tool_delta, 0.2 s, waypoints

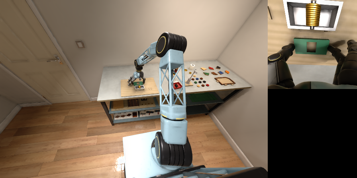R 51 773 795, -1 100 0, -99 -1 -12, 112, tips 0 -72 176, 30 115 164, 0 63 178, -30 115 164. Camera 804, 0 75 67, 100 0 0

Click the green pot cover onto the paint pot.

R500500501499500500485t500513501i500492505m500484500r500492505
